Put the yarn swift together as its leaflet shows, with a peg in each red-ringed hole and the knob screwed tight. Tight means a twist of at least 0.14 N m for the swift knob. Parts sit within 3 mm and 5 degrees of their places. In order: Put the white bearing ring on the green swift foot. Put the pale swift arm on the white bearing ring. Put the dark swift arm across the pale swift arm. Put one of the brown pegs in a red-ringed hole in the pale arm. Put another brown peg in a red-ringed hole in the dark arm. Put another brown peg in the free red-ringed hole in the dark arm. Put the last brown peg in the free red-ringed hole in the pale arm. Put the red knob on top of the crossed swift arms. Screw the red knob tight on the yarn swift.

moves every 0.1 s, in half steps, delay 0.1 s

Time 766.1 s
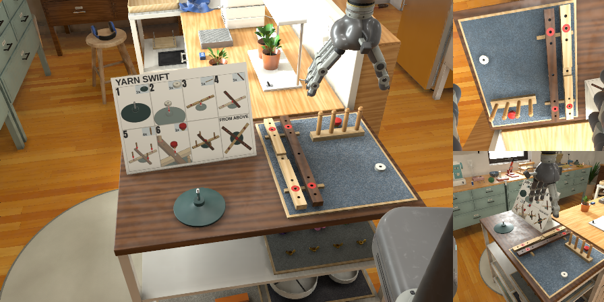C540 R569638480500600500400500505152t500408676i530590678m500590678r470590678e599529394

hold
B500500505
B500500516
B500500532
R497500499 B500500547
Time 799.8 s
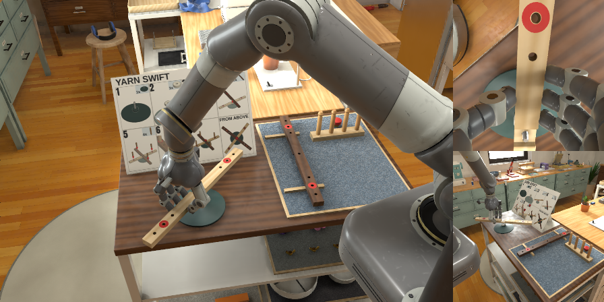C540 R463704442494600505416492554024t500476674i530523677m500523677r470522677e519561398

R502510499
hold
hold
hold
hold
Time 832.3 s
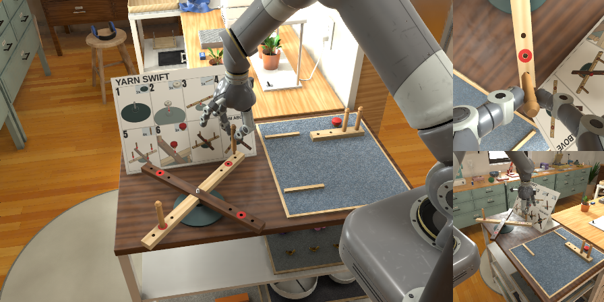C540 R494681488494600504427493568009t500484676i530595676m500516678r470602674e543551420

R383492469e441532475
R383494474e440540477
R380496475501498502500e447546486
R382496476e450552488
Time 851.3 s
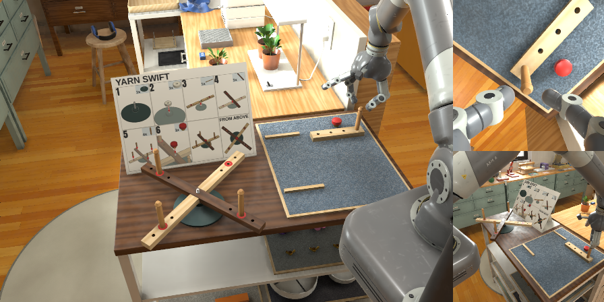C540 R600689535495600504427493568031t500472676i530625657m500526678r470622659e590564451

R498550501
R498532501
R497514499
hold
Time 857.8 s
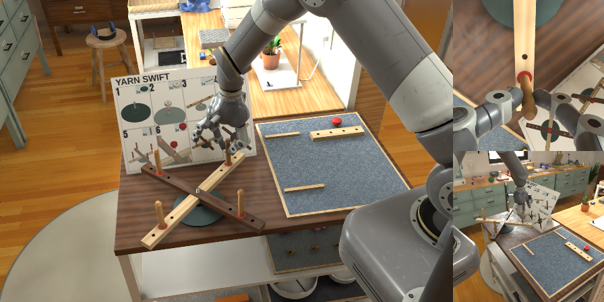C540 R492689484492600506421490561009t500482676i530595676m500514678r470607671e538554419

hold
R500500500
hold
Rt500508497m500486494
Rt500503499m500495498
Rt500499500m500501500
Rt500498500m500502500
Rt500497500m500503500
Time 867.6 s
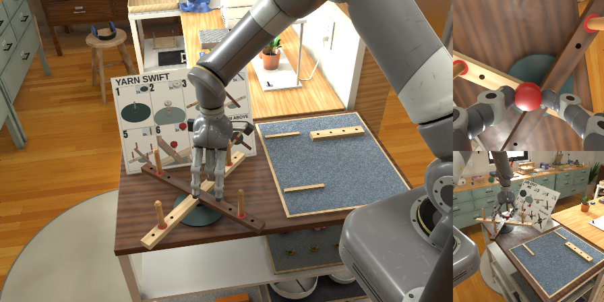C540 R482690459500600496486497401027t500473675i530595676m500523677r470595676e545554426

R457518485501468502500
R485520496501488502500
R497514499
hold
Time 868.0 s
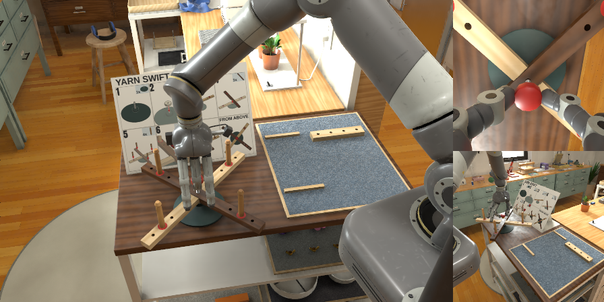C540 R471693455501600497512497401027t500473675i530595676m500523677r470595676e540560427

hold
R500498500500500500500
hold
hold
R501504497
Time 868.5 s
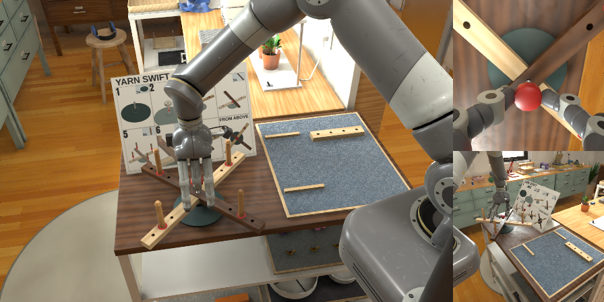C540 R471694455501600497512497401027t500473675i530595676m500523677r470595676e540560428

R503508496
R502512499
R500514500
R500514500
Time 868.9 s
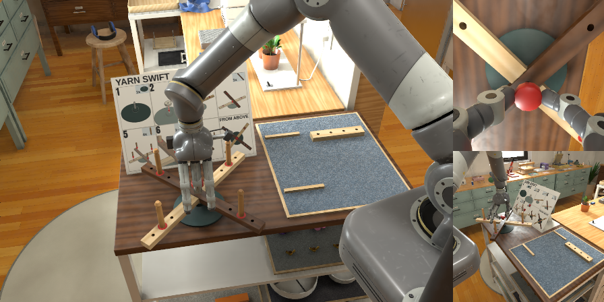C540 R471696455501600497512497401027t500473675i530595676m500523677r470595676e539561428

R500514500
hold
hold
hold
R502502499499526498500
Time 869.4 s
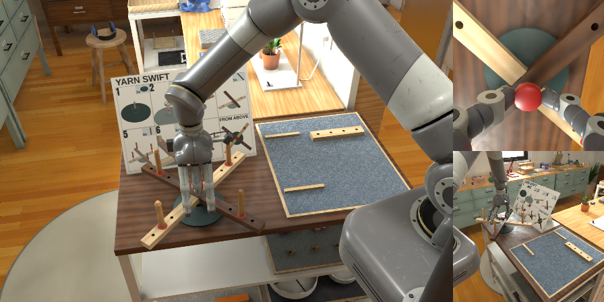C540 R471698455500600497512497401027t500473675i530595676m500523677r470595676e538562428

R501502497499556498500
R501502497500578500500
R501502497498594501500
R499502498498602501500
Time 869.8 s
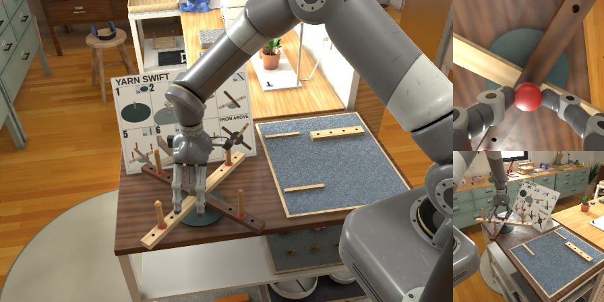C540 R471698455500600497475497403027t500473675i530595676m500523677r470595676e536561426

R499504498500604500500e476492463
R499504498500604500500
R500504500500604500500
R500502500498606501500
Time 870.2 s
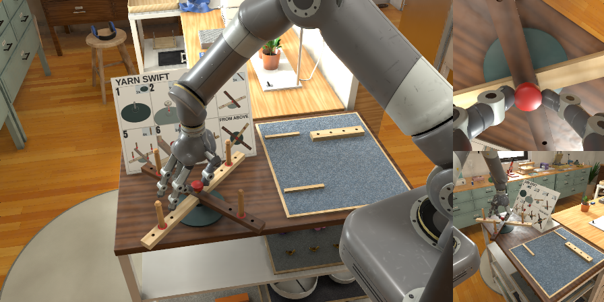C540 R471698455497600498413496450027t500473675i530595676m500523677r470595676e532559419

R500502500498606501500
R500504500499604498500
R500504500499604498500
R500502500500604500500e466506452
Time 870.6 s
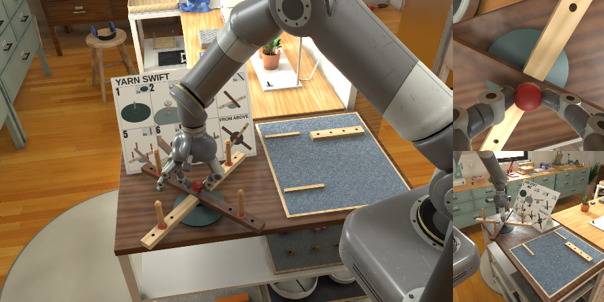C540 R471698455496600500404496529027t500473675i530595676m500523677r470595676e527559411

R500502500500606500500
R500504500502606499500
R501502502502604499500
R503502501500604500500
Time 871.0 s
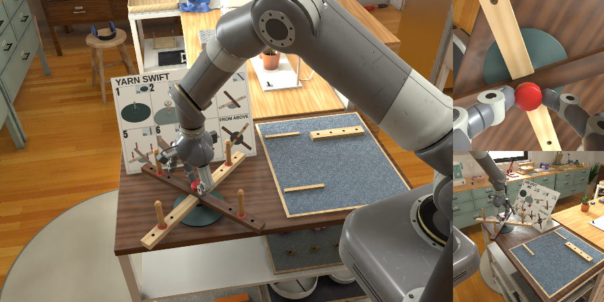C540 R471698455498600503455497589027t500473675i530595676m500523677r470595676e520560400

R503504501500604500500
R503502501500604500500
R502502499500606500500t500514495m500481494
R503504501500604500500
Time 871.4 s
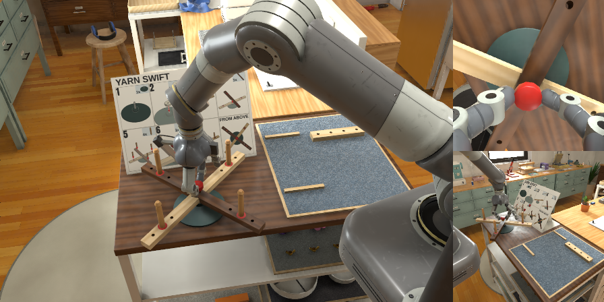C540 R471698455500600503534497594027t500473675i530595676m500523677r470595676e514564392

R503504501499604498500
R502504499499604498500e469540459
R502504499500602500500
R504504498502594499500
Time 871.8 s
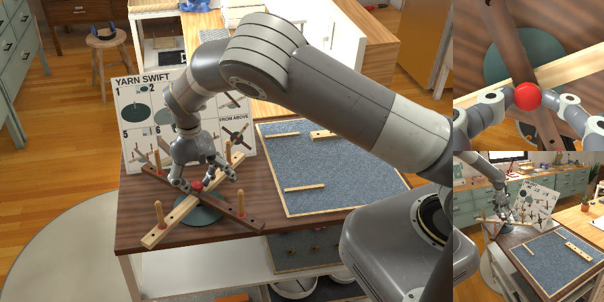C540 R471698455503600501592497540027t500473675i530595676m500523677r470595676e508571383

R504504498500580500500
R503504501500548500500
hold
hold
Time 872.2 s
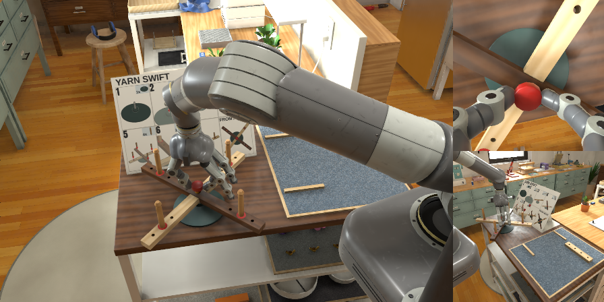C540 R471698455503600500599497484027t500473675i530595676m500523678r470595676e504577378

R504502500499498498500t500510497m500486496
R504502500499496498500t500503499m500495499
R502504499500494500500t500499500m500501500
R502504499500494500500t500498500m500502500
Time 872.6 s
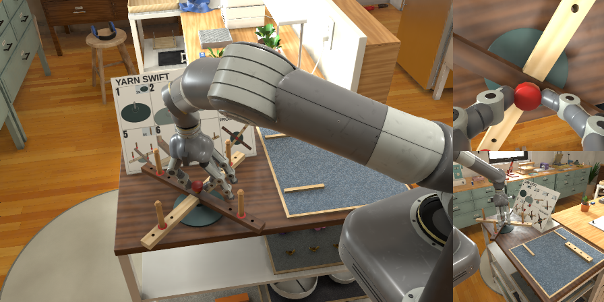C540 R471698455504600500599496484028t500472675i530595676m500523678r470595676e504577378

R502504499498490501500t500497500m500503500
R500502500498480501500t500496500m500504500
R496498500500464500500t500487500i500515492m500513500r500515492
R490498498500446500500t500486500i500520489m500515500r500519489
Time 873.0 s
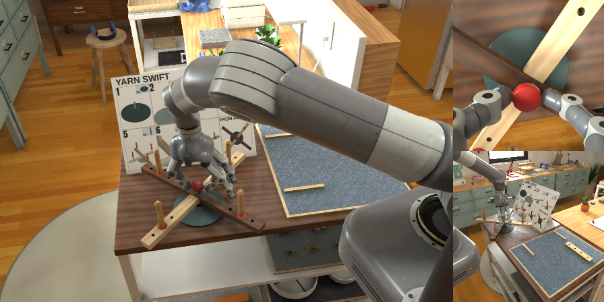C540 R471699455503600500600497493034t500469676i530595676m500526678r470595676e505576379

R488500494500430500500t500490500i500519488r500519488
R493500495500420500500i500514489r500515489
R498498492500408500500i500511491r500511491
R505500493500400500500r500508494
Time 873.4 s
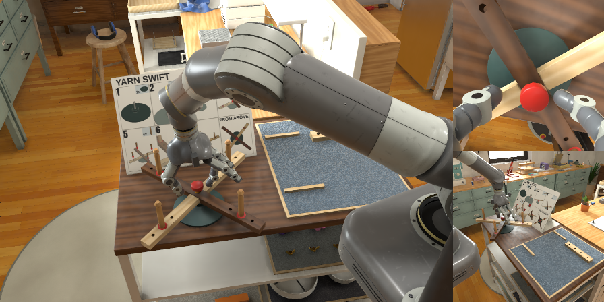C540 R469699454503600502590497544061t500457676i530616664m500541678r470617663e507572383

R508500494500396500500
R509500496500396500500i500502499e529468533
R510500498498396501500e530470535
R510500498498396501500
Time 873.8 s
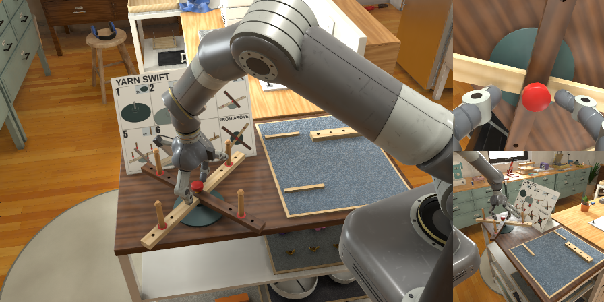C540 R470699452501600504531496595062t500456676i530625657m500541678r470625657e514564390

R509498500500396500500
R510498502500396500500i500502498
R509498505498396501500i500502498
R506500508498396501500
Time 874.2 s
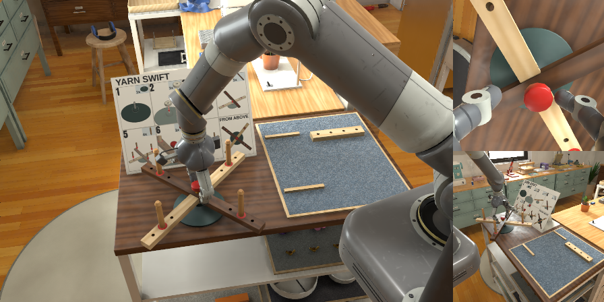C540 R472699452498600503451496587062t500456676i530623659m500541678r470625657e521559400

R504500509500396500500
R504498509500396500500i500503497
R503500507500396500500
R501500511500396500500
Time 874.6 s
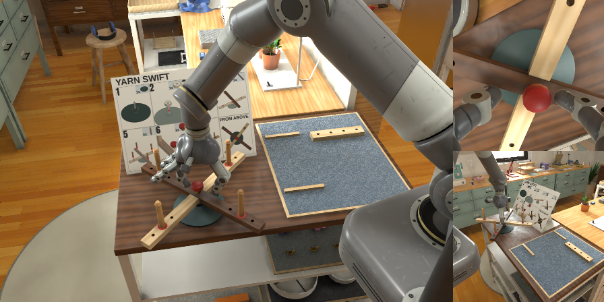C540 R473699454496600500403496523062t500456676i530623659m500541678r470625657e528557411

R498500510500396500500e522510541
R495500509500396500500e520512537
R495500509500396500500e518514538
R495500509500396500500e517516536
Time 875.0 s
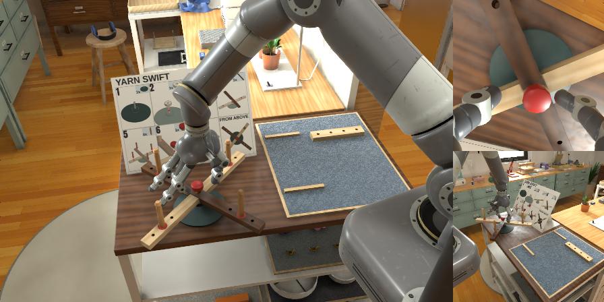C540 R473699456497600498417497444062t500456676i530622659m500541678r470624657e534559420

R494500505500396500500e515516532
R492498502500396500500e514516529
R494500496500402500500e511514523
R494500492500412500500
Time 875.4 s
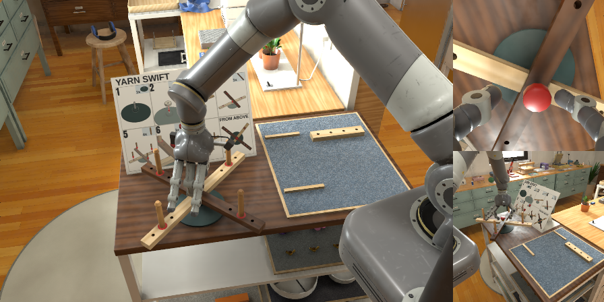C540 R472698457500600497484497401062t500456676i530622659m500541678r470624657e537562428

R498500487500424500500
R502500486500438500500
R505500491500464500500
hold
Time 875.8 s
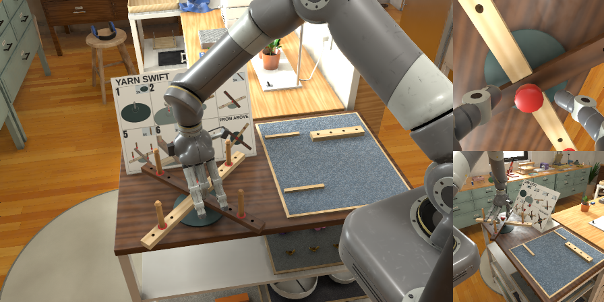C540 R471698455502600497543497410062t500456676i530622659m500541678r470624657e540564431

R499500498
hold
Rt500504500i500502498m500496500
R500500500500502500500t500512500m500488500
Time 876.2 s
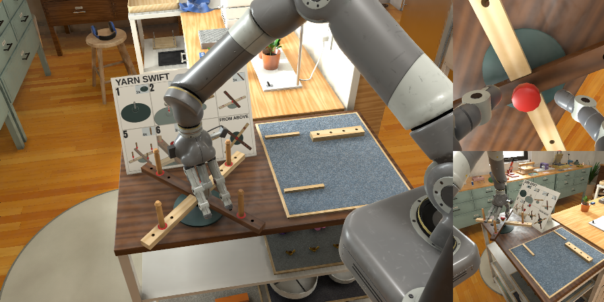C540 R471698454502600497548497412062t500456676i530622659m500541678r470624657e540564431

R498500501500504500500
R498500501500504500500t500512500m500488500
R500500500500506500500t500512500m500489500
R500500500500508500500t500502500m500497500
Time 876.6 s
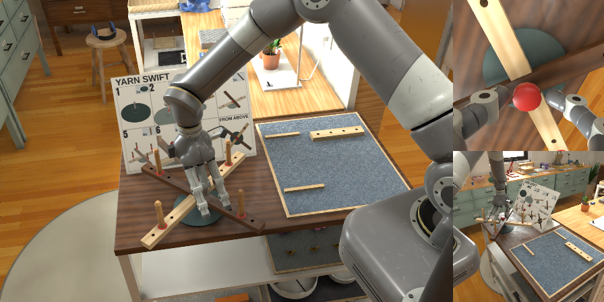C540 R471698454502600497546497411039t500467676i530621660m500529678r470624657e540564431

R500500500500510500500t500505498i500501499m500492497r500498502
R501500497500524500500t500509496i500497502m500486494r500494505
R500500500500542500500t500513496i500493505m500482494r500490508
R500498500500562500500i500493505m500484494
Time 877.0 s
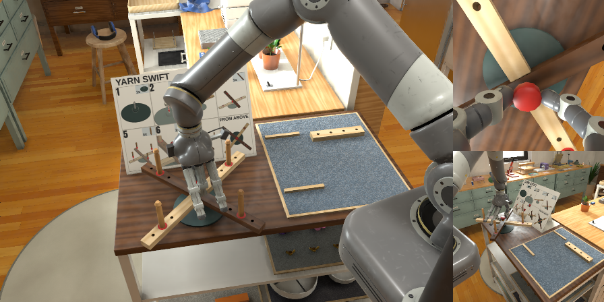C540 R471699454502600497535497406028t500471675i530619662m500523677r470622659e539564430

R500498500500582500500t500513496i500496503m500483494r500492506
R500498500500594500500i500499500r500492505
R500498500498600501500i500501499r500492505e481488469
R500498500498604501500i500501499r500492505
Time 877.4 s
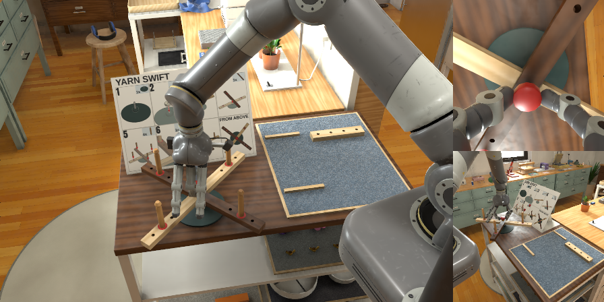C540 R471699454500600497476497403027t500472675i530607671m500523677r470611668e537562426

R499498498500604500500r500492505
R500500500500604500500r500492504
R500500500500604500500
R500500500500602500500r500496502
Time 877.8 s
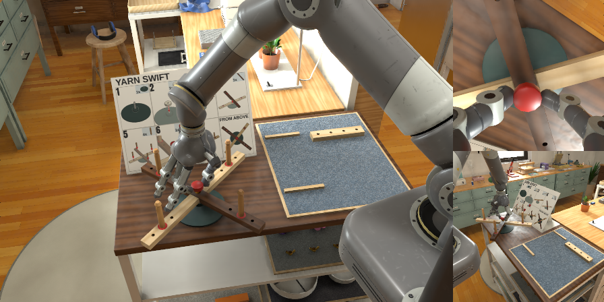C540 R471699455497600498413496451027t500472675i530603673m500523677r470601674e532560419

R500500500500602500500r500496502
R499500498500604500500
R499500498500604500500
R499500498500602500500
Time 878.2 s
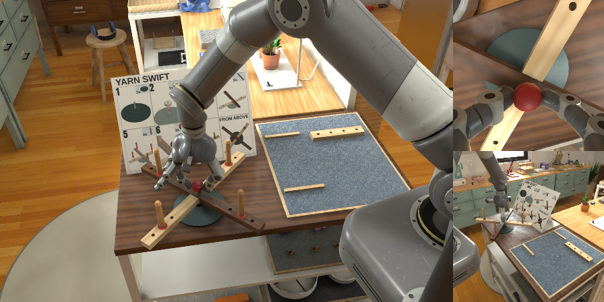C540 R471699455496600500405496530027t500472675i530603673m500523677r470596676e527559411

R499500498500602500500
R499500498500604500500
R499500498500604500500e466516452
R500500500500602500500
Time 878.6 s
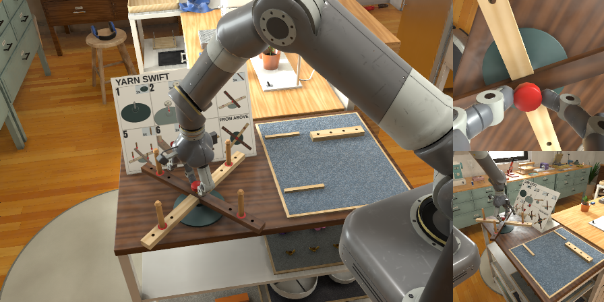C540 R471699455498600503456496590027t500472675i530603673m500523677r470595676e520560401

R500500500500602500500
R500500500500604500500
R500500500500604500500
R500500500500604500500
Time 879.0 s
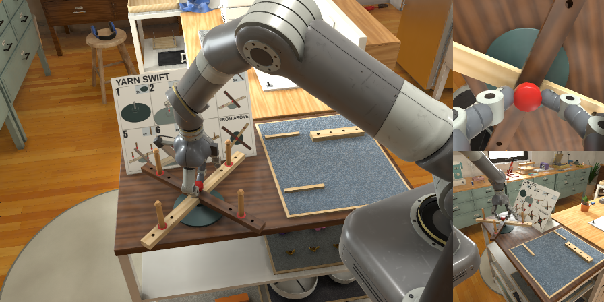C540 R471699455500600503535497594027t500472675i530603673m500523677r470595676e514565392

R500500500499604498500
R500500500499602498500e470538461
R500500500500600500500
R500500500502594499500
